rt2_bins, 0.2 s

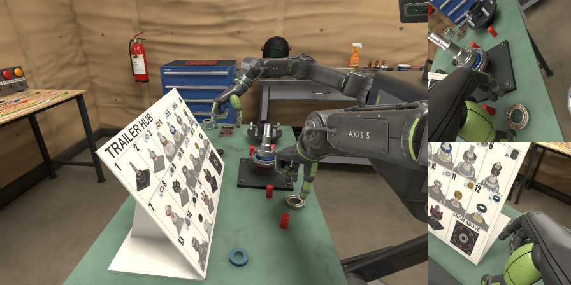R 518 -118 133, -11 44 -89, 96 27 1, 39, tips 15 9 125, 15 83 125, 6 44 74, -10 40 63, -21 39 57. L 313 103 64, 0 0 -100, -28 96 0, 53, tips 15 -13 125, 24 -81 125, 6 -81 126, -10 -40 66, -21 -39 60. Base. Camera 428 629 423, 16 -89 -43, -99 -17 -2

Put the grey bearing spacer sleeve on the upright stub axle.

0 161 123 118 127 128 128 150 128 128 128 128 128 128 128 128 128 128 128 129 127 128 129 128 128 128 128 128 128 113 128 128 128 128 128 128 128 128 128 128 128 128 128 128 128 128 128 128
